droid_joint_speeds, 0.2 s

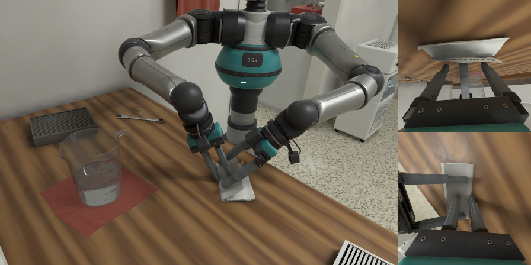R joints 81 41 -88 84 -77 71 37, 466 -96 920, -2 40 -92, 3 -91 -40, 20. L joints 73 25 -84 82 102 -48 -40, 468 -91 931, 6 -71 -70, 100 8 0, 80. Torso joints 250. Camera 1064 -143 1390, -86 -2 -51, -4 100 3

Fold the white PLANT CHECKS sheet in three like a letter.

[0.01, 0.01, 0.00, 0.04, -0.01, 0.00, 0.02, 0.75, -0.07, -0.16, 0.11, -0.44, 0.13, -0.13, -0.36, 0.00, 0.000]
